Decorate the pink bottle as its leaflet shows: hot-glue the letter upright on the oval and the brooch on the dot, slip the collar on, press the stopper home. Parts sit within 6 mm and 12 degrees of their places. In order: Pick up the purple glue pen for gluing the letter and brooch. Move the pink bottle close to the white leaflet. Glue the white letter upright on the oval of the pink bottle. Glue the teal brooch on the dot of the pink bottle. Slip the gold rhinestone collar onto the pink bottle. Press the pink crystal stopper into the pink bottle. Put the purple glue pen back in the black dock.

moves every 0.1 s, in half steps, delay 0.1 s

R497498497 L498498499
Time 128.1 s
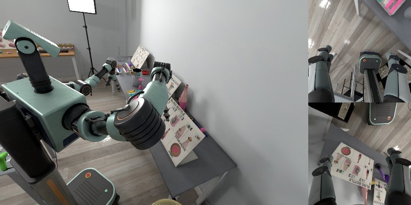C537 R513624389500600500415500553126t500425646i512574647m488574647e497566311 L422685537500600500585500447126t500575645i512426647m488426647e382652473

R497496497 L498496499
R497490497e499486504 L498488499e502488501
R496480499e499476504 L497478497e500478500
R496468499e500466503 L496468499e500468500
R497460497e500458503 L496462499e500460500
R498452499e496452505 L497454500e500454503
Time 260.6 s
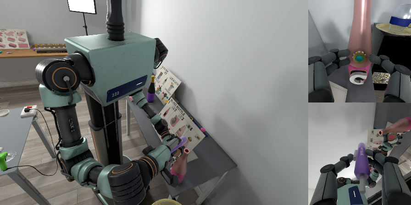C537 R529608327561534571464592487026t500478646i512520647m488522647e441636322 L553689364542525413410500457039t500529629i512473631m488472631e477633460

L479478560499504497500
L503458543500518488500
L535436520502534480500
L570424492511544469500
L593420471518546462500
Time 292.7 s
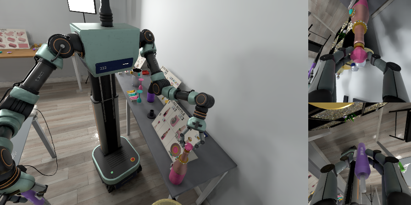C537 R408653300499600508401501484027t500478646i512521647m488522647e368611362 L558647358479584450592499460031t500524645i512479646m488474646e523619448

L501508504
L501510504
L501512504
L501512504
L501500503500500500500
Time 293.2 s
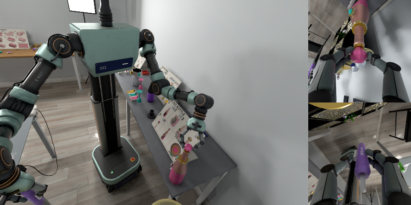C537 R408653300499600508401501484027t500478646i512521647m488522647e368611362 L558648357480584450592498460031t500524645i512479646m488474646e523619448

hold
hold
L501500504
hold
hold
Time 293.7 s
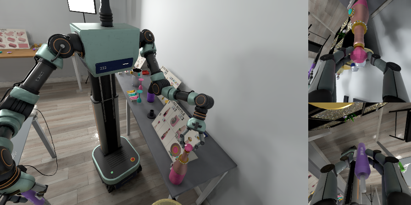C537 R408653300499600508401501484027t500478646i512521647m488522647e368611362 L558648357480584450592498460031t500524645i512479646m488474646e523620448

L501500504501500503500
L500496506
L501494504
L501494504
hold
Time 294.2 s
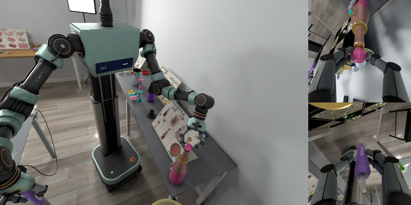C537 R408653300499600508401501484027t500478646i512521647m488522647e368611362 L558648357479584450592499460031t500524645i512479647m488474646e523619448

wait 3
Lt500488496i500509497m500511497
Lt500501500i500501500m500501500
Lt500501500i500499500m500499500
Lt500502500i500497500m500497500
Lt500503500i500496500m500496500
Lt500508500i500489500m500492500
Lt500513500i500482499m500488500
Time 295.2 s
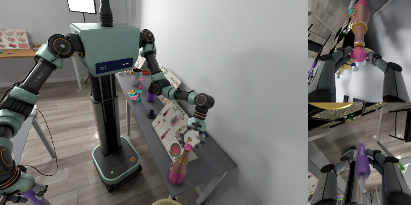C537 R408653300499600508401501484027t500478646i512521647m488522647e368611362 L558648358479584450592499460038t500528645i512475647m488470647e523619448

Li500487499m500492500
Lt500507500
hold
hold
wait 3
R504496506496508492500 L499480504
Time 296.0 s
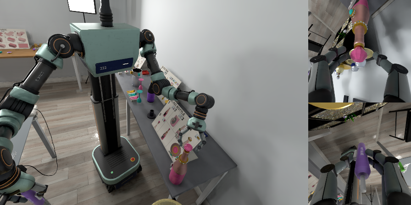C537 R408653300499600508401501484027t500478646i512521647m488522647e368611362 L558648358479584450592499460064t500541645i512460646m488461647e523619448

R511494510493516485500 L499462504
R521486531492520487500 L499442502
R530478551496520492500 L499436504
R533472567503518499500 L500422500
R531472568505516504500 L502414494498500499500
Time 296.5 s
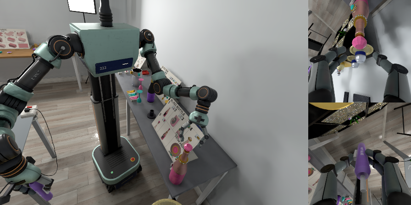C537 R413650307508600504400508498027t500478646i512521647m488522647e360608365 L558636358479584450592499460064t500541645i512460646m488461647e524617446

R520476556505510508500 L502408484498498499500
R511480540505506510500 L499410478500496500500
R503488522504502508500 L498426482502494501500
L497446490502494501500
L499470497
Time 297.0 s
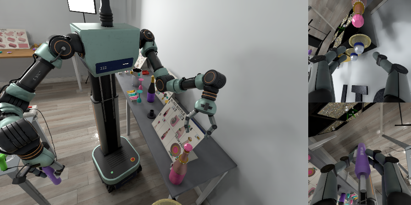C537 R417646317502600507400502505027t500478646i512521647m488522647e360610367 L558615353481584450593499463064t500541645i512460646m488461647e527607438

hold
hold
L502498505
L501498504
hold
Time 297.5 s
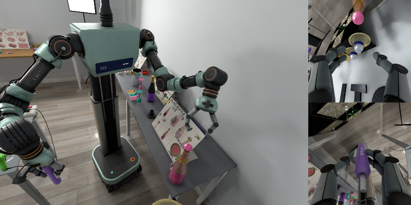C537 R417646317502600507400502505027t500478646i512521647m488522647e360610367 L558613353481584450593499464064t500541645i512460646m488461647e528605437

B499500502
R499496504 B497500508
B493501517
B489501527
B485501536
B482501545
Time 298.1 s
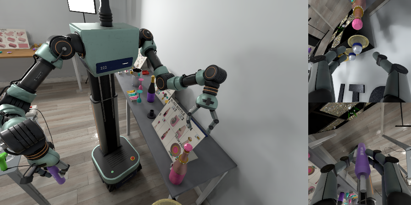C537 R422647318502600507400502500027t500478646i512521647m488522647e363610366 L561613360483584449595499468064t500541645i512460646m488461647e528605443

B479502554
B477502559
B473501568
B471501573
B470501577
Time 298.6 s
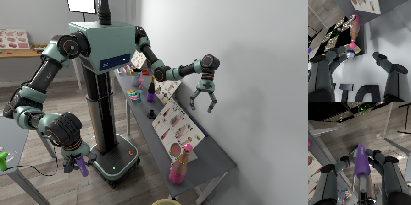C537 R445646328500600507402502481027t500478646i512521647m488522647e378610363 L574613396493584447599499487064t500541645i512460646m488461647e524605471

B468501580
B466501585
B466501585
B467501586
B466501586
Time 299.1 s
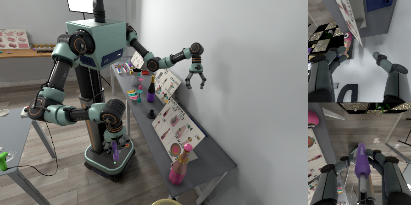C537 R474646350498600507412502453027t500478646i512521647m488522647e400610364 L578613453509584447599499516064t500541645i512460646m488461647e509605510

B467501585
Rt500507497m500495498 B468501582
B469501579
B471502573
B473502566
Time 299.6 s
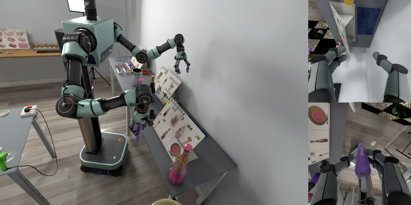C537 R497646381496600506429502429026t500478646i512521647m488522647e422610372 L565613509525584452590499545064t500541645i512460646m488461647e483605543

B476501562
B479501554
B482501546
B485501537
B489501528
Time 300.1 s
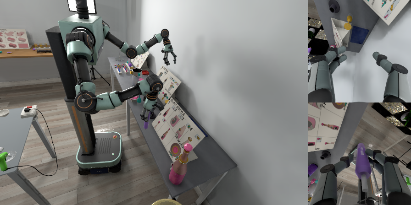C537 R506646405495600505446502416026t500478645i512521647m488522647e435610381 L547613544534584458578499562064t500541645i512460646m488461647e459605561

B493501518
B497501509
B500504509
B503511520
B504521538
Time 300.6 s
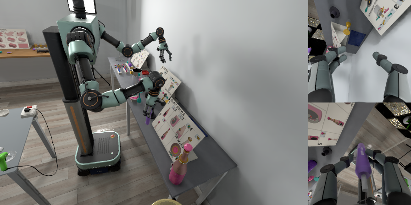C537 R508646413495600505451502413026t500478645i512521647m488522647e439610385 L540613555537584460574499567064t500541645i512460646m488461647e451605566

B506530553
B507537564
B507540569
B507541571
B506537566
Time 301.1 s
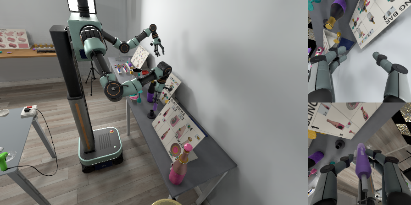C537 R521646455494600504469502405026t500479645i512521647m488522647e458611414 L525613601543584468560499580064t500541645i512460646m488461647e435605594

B505531556
B504523543
B503514526
hold
hold
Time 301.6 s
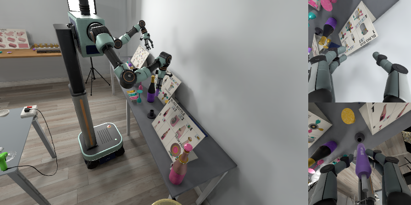C537 R524646496494600502486501401026t500478645i512521647m488522647e470610443 L502613640549584476545500589064t500541645i512460646m488461647e416605617

hold
hold
hold
hold
Rt500505499i500495499m500495499
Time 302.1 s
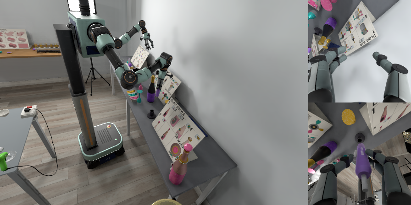C537 R525646495493600503486502401026t500478645i512521647m488522647e470610444 L503613638548584477545499589064t500541645i512460646m488461647e416605617

hold
hold
R497514503507500496500
R491532510512500493500
R476556512503496495500
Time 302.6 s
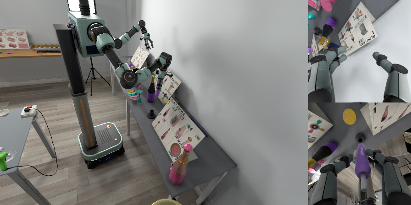C537 R525647496494600504486504401027t500478646i512521647m488522647e470610443 L503613639549584476545499589064t500541645i512460646m488461647e416605617

R462572513492494500500
R462582513487496501500
R473576508490500499500
R485570500
R492556498498500499500
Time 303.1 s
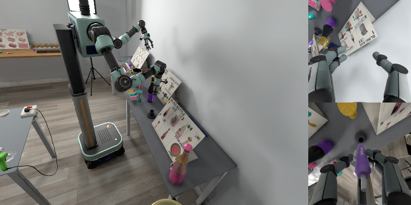C537 R518666499496600501489500401027t500478646i512521647m488522647e460621448 L502613639549584476545499589064t500541645i512460646m488461647e416605617

R496546499
R496536499
R498520499
hold
hold
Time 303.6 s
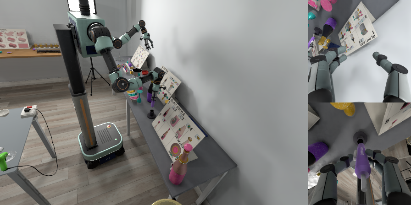C537 R518678498495600500489499401027t500478646i512521647m488522647e456626451 L502613639549584476545499589064t500541645i512460646m488461647e416605617

L496498501
R498498501
R496512501
R496530501
R495544503
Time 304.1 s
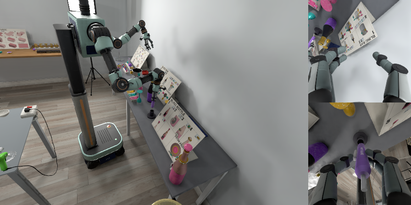C537 R518680498496600500489499401027t500478646i512521647m488522647e456626452 L502613639549584476545499589064t500541645i512460646m488461647e416605617

R496548501
R496542501
R496532499
R498524501
R498520499
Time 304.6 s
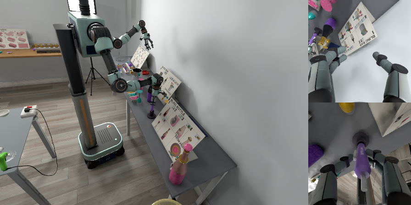C537 R518691499495600500489499401027t500478646i512521647m488522647e452630456 L502613639549584476545499589064t500541645i512460646m488461647e416605617

R498522501
R496524501
R498524501
R496520499
R498510499
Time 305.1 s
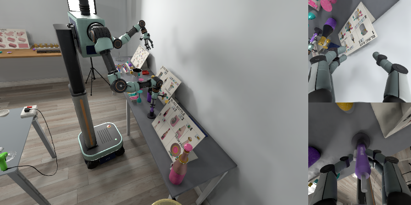C537 R518698499496600500489499401027t500478646i512521647m488522647e451631459 L502613639549584476545499589064t500541645i512460646m488461647e416605617

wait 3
R498500499t500505499i500496499m500497500
Rt500502500i500499500m500499500
Rt500499500i500501500m500501500
Rt500498500i500502500m500502500
Rt500496500i500503500m500503500
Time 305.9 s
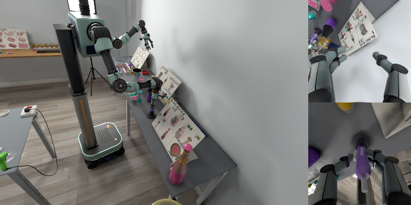C537 R518698499496600500489499401029t500477646i512522647m488523647e451632459 L502613639549584476545499589064t500541645i512460646m488461647e416605617

Rt500496500i500505500m500504500
Rt500491499i500510499m500509499
Ri500508499m500507499
hold
hold
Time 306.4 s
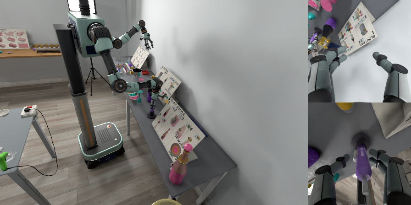C537 R518699499496600500489499401047t500467645i512531647m488531647e451632459 L502613639549584476545499589064t500541645i512460646m488461647e416605617

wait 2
Rt500501500
hold
R498492501
R498480501
R496462499
R496448499
R498438499
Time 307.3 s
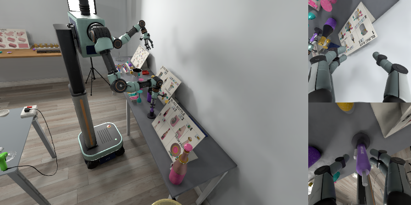C537 R518695499496600500489499401048t500467645i512532646m488532646e451631458 L502613639549584476545499589064t500541645i512460646m488461647e416605617

R498434499
R498434499
R498432499
R496430501
R491426502
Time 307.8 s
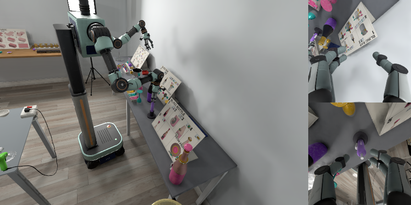C537 R517679499496600500489500401048t500467645i512532646m488532646e455626452 L502613639549584476545499589064t500541645i512460646m488461647e416605617

R472436505
R441456512
R428476514
R435484512
R457490507
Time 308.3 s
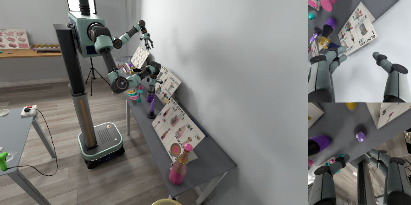C537 R508666501496600500489499401048t500467645i512532646m488532646e455622445 L502613639548584476545499589064t500541645i512460646m488461647e416605617

R481496503
hold
hold
hold
hold
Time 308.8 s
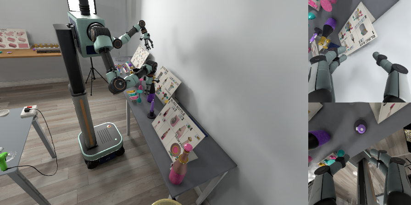C537 R503665502496600500489499401048t500467645i512532646m488532646e453622443 L502613639548584476545499589064t500541645i512460646m488461647e416605617

hold
hold
hold
hold
hold
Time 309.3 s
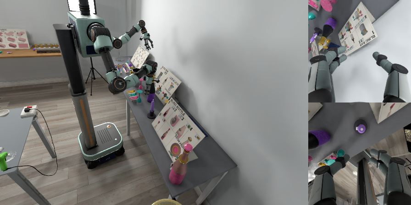C537 R503665501496600500489499401048t500467645i512532646m488532646e453622443 L502613639549584476545499589064t500541645i512460646m488461647e416605617

hold
hold
hold
hold
hold
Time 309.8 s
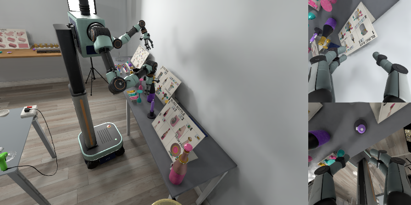C537 R503665501496600500489499401048t500467645i512532646m488532646e453622443 L502613639549584476545499589064t500541645i512460646m488461647e416605617

done
